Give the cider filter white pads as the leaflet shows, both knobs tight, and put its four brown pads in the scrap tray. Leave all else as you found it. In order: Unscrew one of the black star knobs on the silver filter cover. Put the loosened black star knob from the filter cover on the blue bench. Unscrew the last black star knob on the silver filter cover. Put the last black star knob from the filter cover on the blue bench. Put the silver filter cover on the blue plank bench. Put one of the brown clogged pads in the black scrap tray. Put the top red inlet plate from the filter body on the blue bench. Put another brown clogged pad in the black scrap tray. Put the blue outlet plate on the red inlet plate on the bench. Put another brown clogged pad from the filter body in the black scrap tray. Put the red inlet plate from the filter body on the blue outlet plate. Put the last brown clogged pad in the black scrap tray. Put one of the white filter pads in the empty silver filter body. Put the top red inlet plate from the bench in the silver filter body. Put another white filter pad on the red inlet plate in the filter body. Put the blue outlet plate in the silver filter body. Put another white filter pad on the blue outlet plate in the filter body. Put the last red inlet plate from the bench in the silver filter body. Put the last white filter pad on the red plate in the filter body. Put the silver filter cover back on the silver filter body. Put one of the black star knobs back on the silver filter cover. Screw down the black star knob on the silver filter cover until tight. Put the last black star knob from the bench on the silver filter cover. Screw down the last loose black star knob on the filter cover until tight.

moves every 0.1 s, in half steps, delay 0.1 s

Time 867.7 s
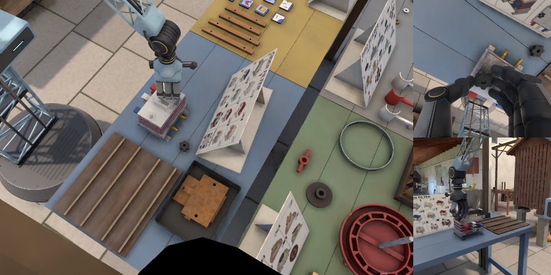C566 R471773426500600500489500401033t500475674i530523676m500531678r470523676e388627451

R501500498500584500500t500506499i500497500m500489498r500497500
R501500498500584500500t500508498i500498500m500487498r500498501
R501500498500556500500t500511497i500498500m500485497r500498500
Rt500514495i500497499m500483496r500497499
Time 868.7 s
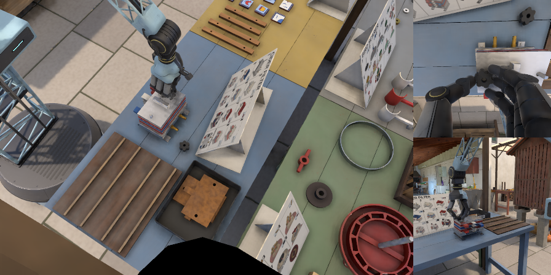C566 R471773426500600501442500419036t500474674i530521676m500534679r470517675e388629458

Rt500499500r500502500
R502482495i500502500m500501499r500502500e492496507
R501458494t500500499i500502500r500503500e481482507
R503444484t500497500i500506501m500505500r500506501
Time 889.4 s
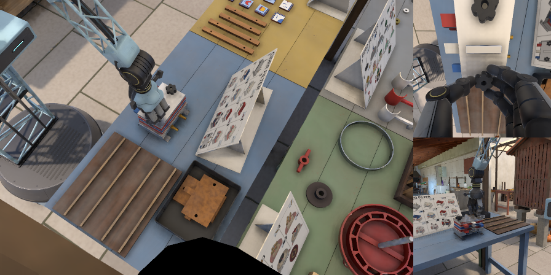C566 R453772397500600500571500429032t500474675i530518676m500530679r470516676e382616426

R501500498500608500500t500508498m500489498
R501500498500608500500t500507498i500501501r500501501
R498500499500608500500t500507498i500502501m500490498r500502501
R498500499499608502500t500506498
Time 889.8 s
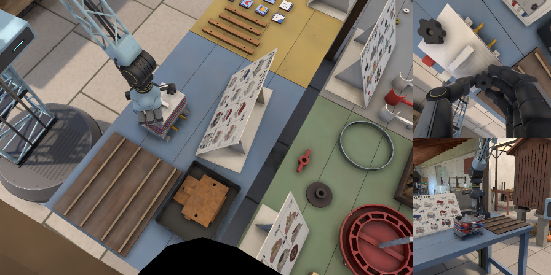C566 R454772397500600501502501400033t500474676i530520677m500530679r470518677e384619436

R498500499499606502500t500505498m500491498r500502500
R498500499499604502500t500504499i500501500m500492498e512526560
R498500499500604500500i500502500
R498502499500604500500m500491498
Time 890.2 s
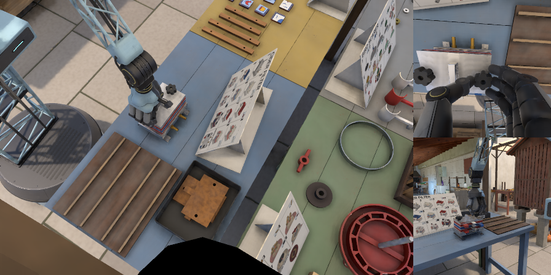C566 R454772396500600501441500419032t500473676i530521677m500529679r470519677e386622444

R497502501500604500500t500506498i500501500
R497500501499602502500t500507498i500499500
R497502501499600502500
R497502501499600502500
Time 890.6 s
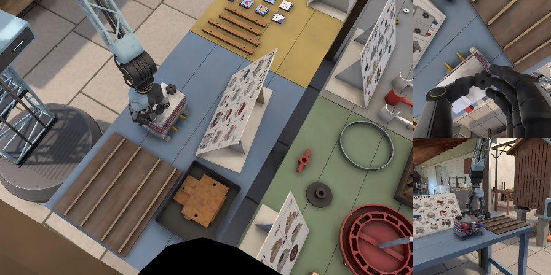C566 R454772396500600500401500487032t500473676i530521677m500528679r470520677e388629457

R497502501500598500500e510536551
R497502501500598500500
R497502501500584500500
R497502501500550500500
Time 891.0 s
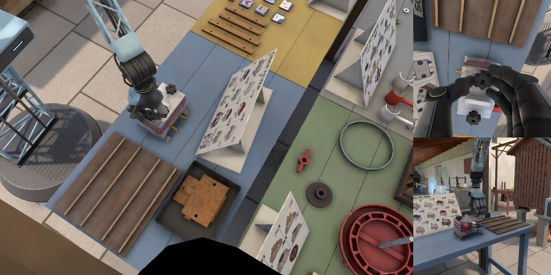C566 R454772395501600500414501552032t500473676i530521677m500528679r470520677e390635466

hold
Rt500506498i500501500
hold
Rt500505499m500493498
R499500502t500502499m500497499
R499498502t500501500i500499500m500501500
R499494502t500499500i500501500r500501500
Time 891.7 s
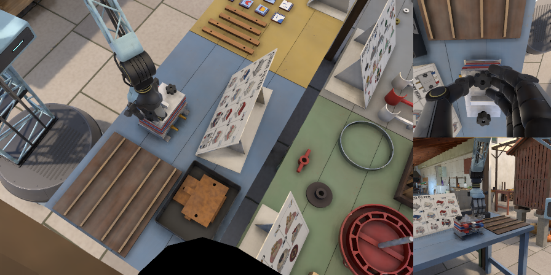C566 R454772395501600500419501558033t500472676i530522677m500528679r470520677e390636467

R499490502501496503500m500501500r500502500
R499488502501468503500t500499500i500502500m500501500
R499490502500430500500t500498500i500503500m500503500r500503500
R497490501501406498500t500495499i500507500m500505499r500508500
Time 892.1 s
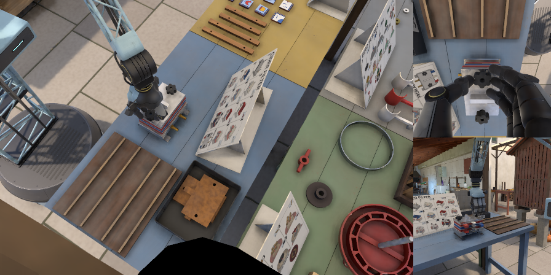C566 R454770396500600500411500546036t500470676i530523677m500530679r470521677e389633464

R497494501500400500500t500490499i500511501m500508499r500513501e488466459
R500498500500400500500t500489499i500511501r500513501
R502500501500400500500t500494500i500508501m500503500
R498498499500398500500t500498500
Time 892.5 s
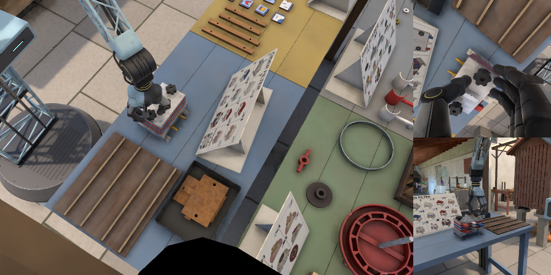C566 R454769396500600500402500478053t500461676i530533678m500537678r470533678e386626455

R498498499500398500500t500501500
R499500502500398500500e490476454
R499500502500398500500
R497500501500396500500
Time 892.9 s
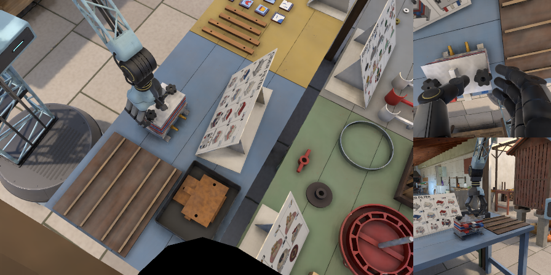C566 R454769397500600500441500419053t500461676i530536678m500537678r470536678e384621445

R496498498502394501500
R498500499502392501500
R498500499500392500500
R500500500501394498500e491484452
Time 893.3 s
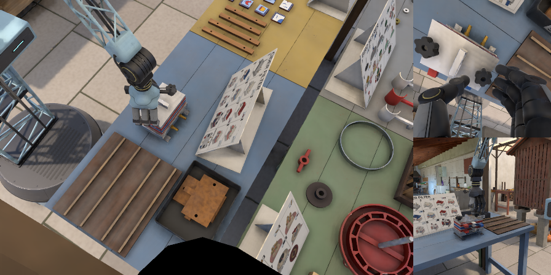C566 R453769397499600500513500401053t500461676i530536678m500537678r470536678e382617434

R498498499500394500500
R498500499502392501500
R498500499502392501500
R499498497500394500500
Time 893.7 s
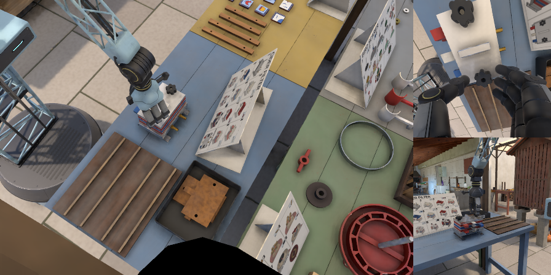C566 R453769397500600500577500437053t500461676i530536678m500537678r470536678e380614424

R499498497500392500500
R498500499500390500500
R499500497502388501500
R499498497502388501500
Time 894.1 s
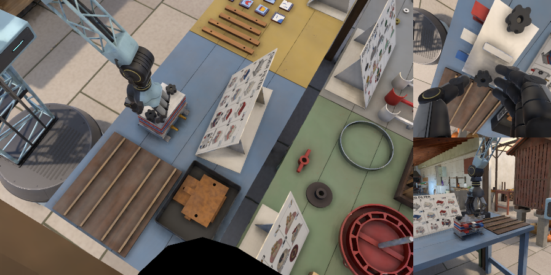C566 R453769396500600499600500509053t500461676i530536678m500537678r470536678e378613413

R501500498502388501500
R501506498500388500500e493506451
R501510498500388500500
R502510501500388500500
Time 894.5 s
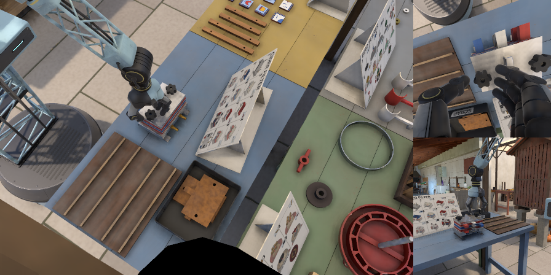C566 R453769396500600500571501570053t500461676i530536678m500537678r470536678e377613405

R503508499503396499500
R501506498503432499500
hold
R499500502500496500500
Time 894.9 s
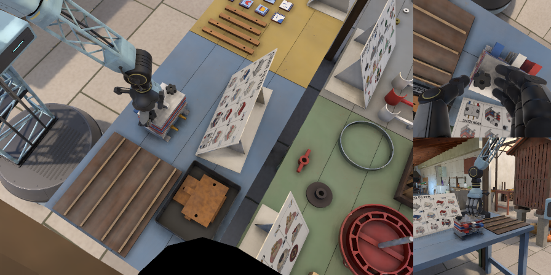C566 R453771395500600500509500600053t500461676i530536678m500537678r470536678e376616394

hold
hold
hold
R500500500t500501500i500498500m500498500r500499500
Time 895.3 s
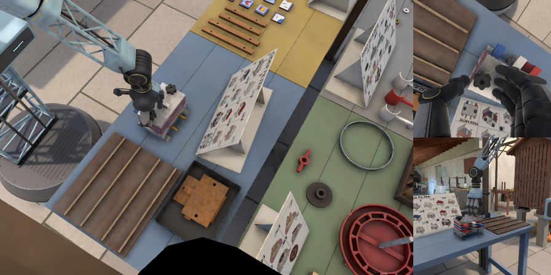C566 R453771395500600500509500600053t500461676i530536678m500537678r470536678e376616394

R500502500t500505500i500495500m500494500r500495500
R500504500t500508500i500491500m500491500r500492500
R500504500500508500500t500511500i500489500m500489500r500489500
R500502500500544500500t500510500i500495500m500495500r500496500
R499500502500584500500t500504500i500495500m500495500r500496500
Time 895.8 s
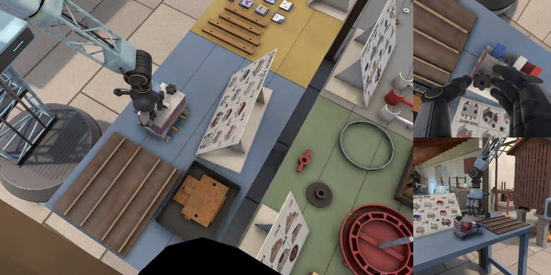C566 R453772395500600500513500599036t500469676i530527678m500528678r470527678e377616396

R497498501500608500500i500499500m500497499r500500501
R497500501500614500500t500508497i500495499m500493498r500496499
R497500501499614502500t500517494i500492497m500489496r500492497e513496565
R497500501499612502500t500519493i500491497m500487496r500491497
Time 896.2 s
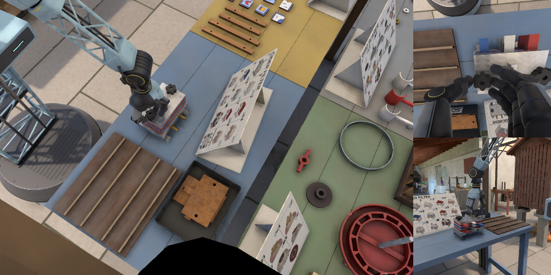C566 R453772396500600501577500564033t500471675i530523678m500528678r470525678e379615407

R499498502497612501500i500492498m500485496r500492498
R499498502498612499500t500515495i500496499
R501498503500612500500t500513496r500498500
R501498503500612500500t500511497i500500501m500486497r500500501
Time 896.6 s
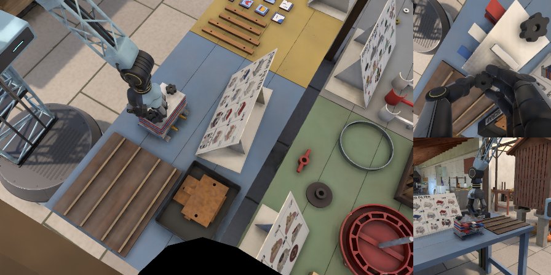C566 R453772396500600500600500490031t500475675i530515675m500529679r470516675e381615418

R502500501499612502500t500509497i500501501m500487497r500502501
R500500500499610502500t500508498i500502501m500488497r500502501
R500500500500608500500t500506499i500503501m500489498r500503501
R500500500500608500500t500505499r500503501
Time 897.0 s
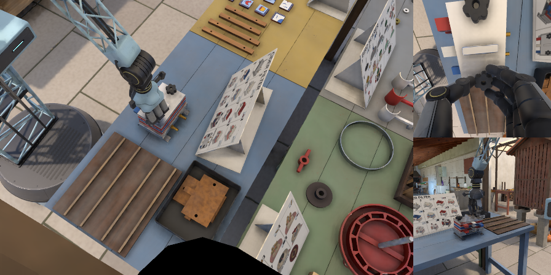C566 R453772396500600500564500423032t500474675i530516676m500529679r470517676e383617429

R500500500500608500500t500504499i500503501m500490498r500503501e512518560
R500500500499608502500t500503499m500491498
R500500500499608502500t500503499i500502501r500502501
R498502499500606500500t500503499
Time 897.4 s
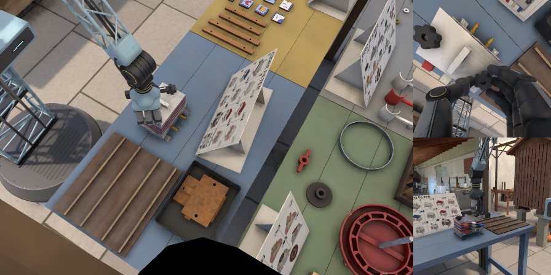C566 R454772396500600500493500400032t500473676i530519677m500529679r470520677e385621441

R498500499500606500500m500492498
R497500501500604500500t500503499i500501500r500501500
R499500502500604500500m500492498
R499500502500602500500e510532555
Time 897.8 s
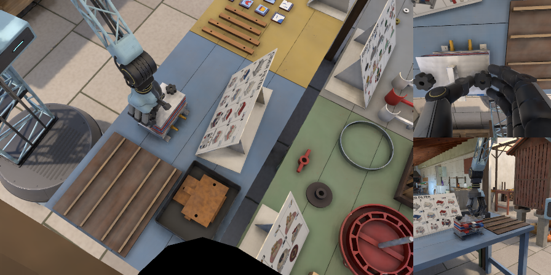C566 R454772396500600500427501431032t500472676i530520678m500528679r470522678e387625450

R500500500499602502500t500505499m500491498
R499500502499600502500i500499500r500499500
R499500502500600500500t500506498
R497502501500598500500
